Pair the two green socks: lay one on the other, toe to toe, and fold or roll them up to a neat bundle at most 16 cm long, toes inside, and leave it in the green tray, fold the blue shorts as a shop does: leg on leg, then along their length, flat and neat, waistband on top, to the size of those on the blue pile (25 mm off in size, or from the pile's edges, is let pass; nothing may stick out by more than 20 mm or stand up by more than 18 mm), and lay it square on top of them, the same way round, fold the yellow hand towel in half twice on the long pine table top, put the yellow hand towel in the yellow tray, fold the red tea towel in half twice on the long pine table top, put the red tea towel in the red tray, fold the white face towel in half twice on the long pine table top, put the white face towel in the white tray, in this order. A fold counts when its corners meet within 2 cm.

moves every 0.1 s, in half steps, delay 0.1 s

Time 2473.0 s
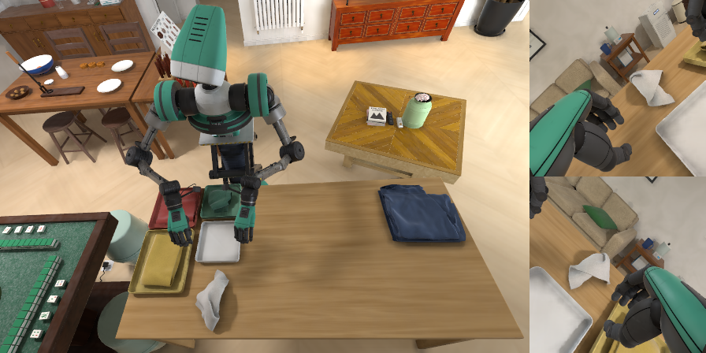C552 R400737366506597476524476406030t515524624i521569625m504570625r488570621l472572609e331711459 L456737366494597476524524594030t515476624i521431625m504431625r488430621l473428609e513726464

hold
hold
hold
hold
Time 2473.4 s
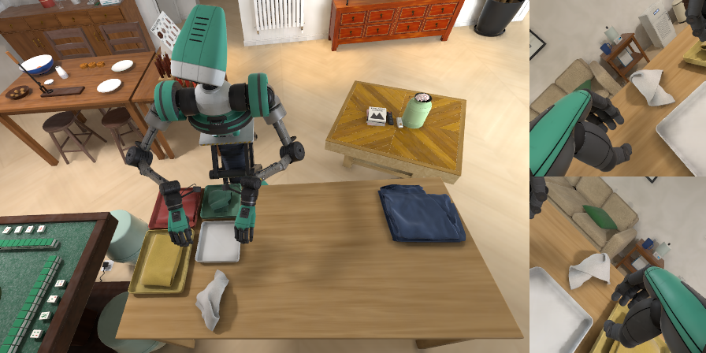C552 R401737365506597477524476406030t515524624i521569625m504570625r488570621l472572609e331711459 L456737366494597476524524594030t515476624i521431625m504431625r488430621l473428609e513726464

B500500507
B500501520
B500502536
B500502550
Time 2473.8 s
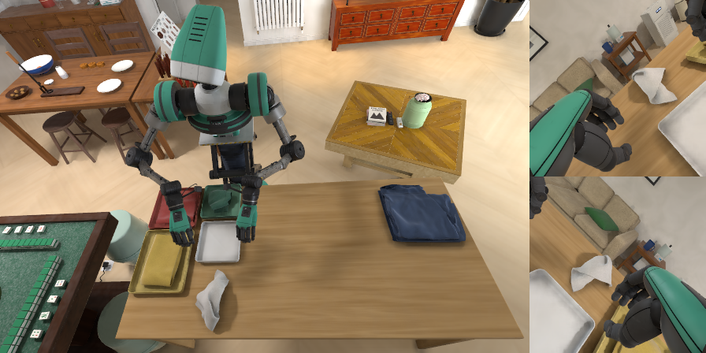C552 R404737365507597477526476407030t515524624i521569625m504570625r488570621l472572609e332711456 L459737367495597476521524595030t515476624i521431625m504431625r488430621l473428609e514726466

B500502561
B499502568
B499502571
B500502568
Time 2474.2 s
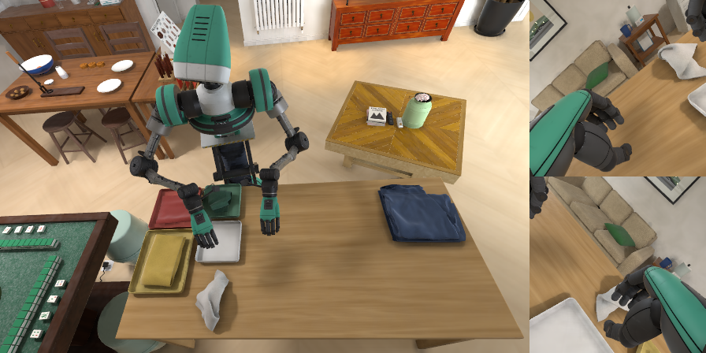C552 R430737363510597478542476412030t515524624i521569625m504570625r488570621l472572609e344711440 L484737374499597476505524597030t515476624i521431625m504431625r488430621l473428609e521726481

B500502561
B500502550
B500502536
B500501520
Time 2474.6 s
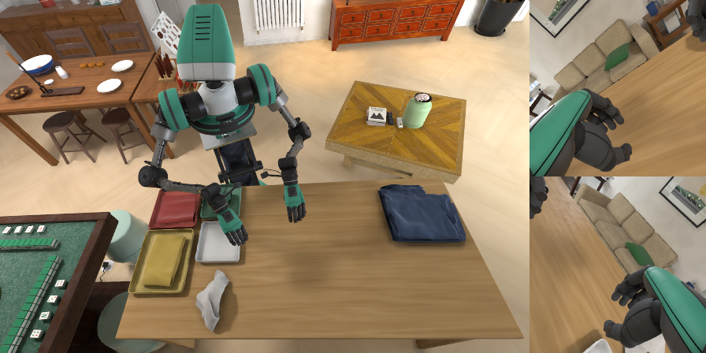C552 R457737366514597480557476421030t515524624i521569625m504570625r488570621l472572609e358711426 L508737386503597476488524596030t515476624i521431625m504431625r488430621l473428609e525726499

hold
hold
hold
hold
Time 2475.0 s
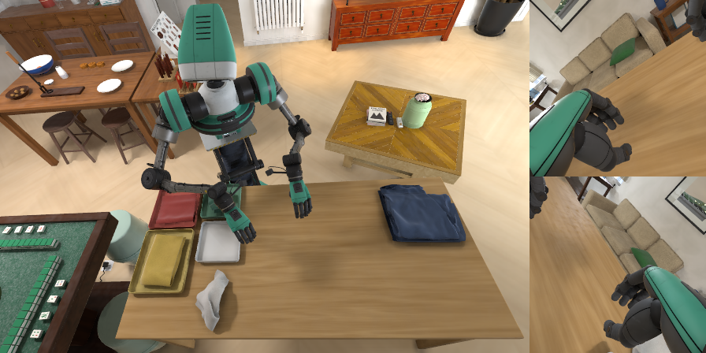C552 R462737367515597481560476423030t515524624i521569625m504570625r488570621l472572609e361711424 L513737389504597476484524596030t515476624i521431625m504431625r488430621l473428609e525726502

hold
R492500495t500496500i500504500m500504500r500504500l500504500
R480500486497500499500t500493500i500507500m500507500r500507500l500507500
R460500472495502498500m500506500
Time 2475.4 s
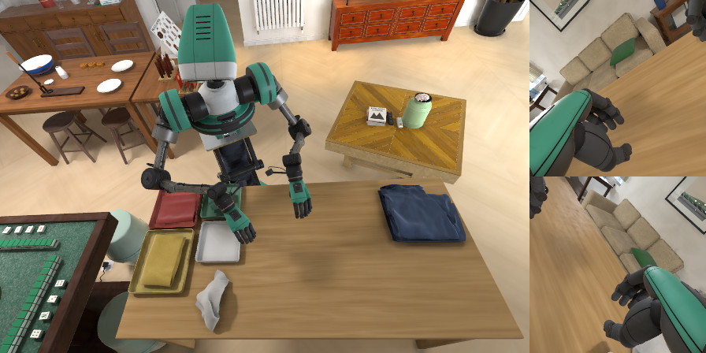C552 R462737366515597481560476423031t515524624i521570625m504570625r488571621l472573609e361710424 L513737389504597476484524596030t515476624i521431625m504431625r488430621l473428609e525726502

R445500461494502496500
R428504450493504494500
R419508443490504491500
R416510442488502492500
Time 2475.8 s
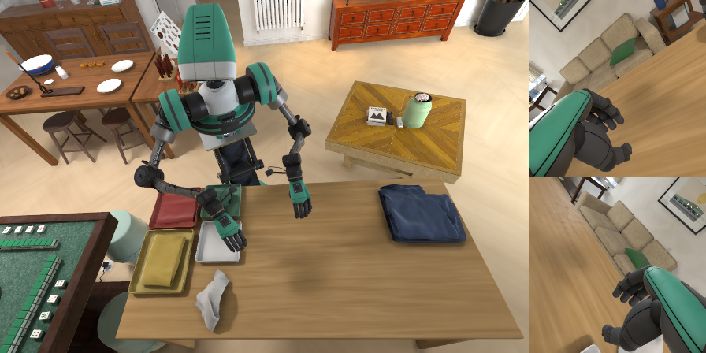C552 R451737358517596476557471423044t515518624i521576625m504576625r488577621l472579609e352708426 L513737389504597476484524596030t515476624i521431625m504431625r488430621l473428609e525726502

R419512443489502493500
R424514445491504493500
R427516448490504491500
R431516453488502492500
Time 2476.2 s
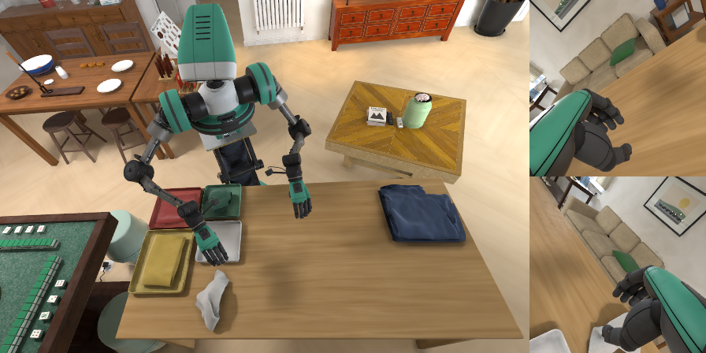C552 R434740346522592469554462425044t515518624i521576625m504576625r488577621l472579609e342704431 L513737389504597476484524596030t515476624i521431625m504431625r488430621l473428609e525726502

R435518456488500492500
R438522459488500492500
R438528461488502492500
R440536465486500492500
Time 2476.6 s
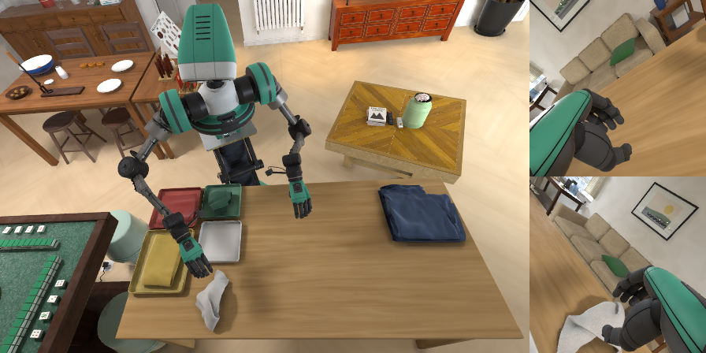C552 R420743336528588461551452428044t515518624i521576625m504576625r488577621l472579609e337701433 L513737389504597476484524596030t515476624i521431625m504431625r488430621l473428609e525726502

R440542465486500490500
R447546466488500490500
R459548470488500492500
R478540474492500495500
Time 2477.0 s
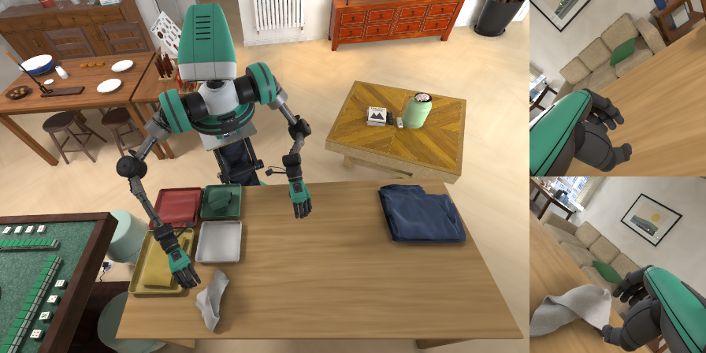C552 R407752328534582453547442433044t515517624i521576625m504576625r488577621l472579609e336700433 L513737389504597476484524596030t515476624i521431625m504431625r488430621l473428609e525726502

R492538478494500496500
R497532480494502496500
R500532483495502498500
R501526485
